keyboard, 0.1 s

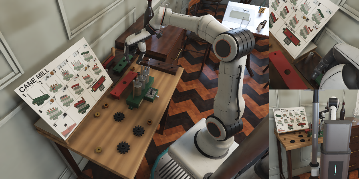R -4 651 847, -6 99 -13, -100 -5 7, 15, tips 21 41 176, 22 92 178, 9 62 104, -14 57 93, -31 56 84. Camera 792, 0 73 69, 100 0 0

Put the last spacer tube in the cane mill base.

> a25 f1 s3 e1 l1 x1 middle 0 1 1
